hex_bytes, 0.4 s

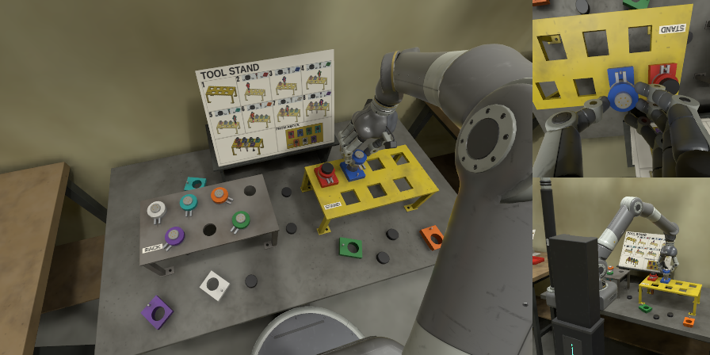R 288 610 488, -2 100 0, -99 -2 -12, 42, tips 0 -31 175, 30 30 178, 0 34 178, -30 17 175. Base. Camera 839, 0 84 54, 100 0 0

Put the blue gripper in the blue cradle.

8087F887C800800800D23800800800800800800800800800800800800800800800
